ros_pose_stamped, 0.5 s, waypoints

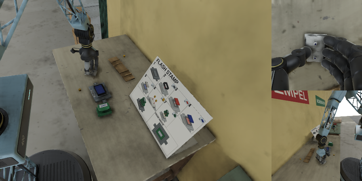R 436 501 832, 0 0 -100, 35 94 0, 23, tips 0 -24 175, 30 22 178, 0 22 178, -30 23 178. Base. Camera 423 -394 1616, 24 62 -75, 96 -28 8
pose: {position: {x: 0.4364, y: 0.5014, z: 0.8325}, orientation: {x: 0.177, y: 0.984, z: -0.001, w: 0.002}}
gripper: {position: 0.0226}
thumb: {thumb_x: 0.0000, thumb_y: -0.0238, thumb_z: 0.1752}
index: {index_x: 0.0303, index_y: 0.0222, index_z: 0.1779}
middle: {middle_x: 0.0000, middle_y: 0.0221, middle_z: 0.1778}
ring: {ring_x: -0.0303, ring_y: 0.0227, ring_z: 0.1782}
base: {forward: 0.0000, left: 0.0000, turn_left: 0.000}

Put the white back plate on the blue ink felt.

pose: {position: {x: 0.4363, y: 0.5018, z: 0.8307}, orientation: {x: 0.177, y: 0.984, z: 0.000, w: 0.002}}
gripper: {position: 0.0110}
thumb: {thumb_x: 0.0000, thumb_y: -0.0182, thumb_z: 0.1761}
index: {index_x: 0.0303, index_y: 0.0149, index_z: 0.1780}
middle: {middle_x: 0.0000, middle_y: 0.0151, middle_z: 0.1779}
ring: {ring_x: -0.0303, ring_y: 0.0141, ring_z: 0.1785}
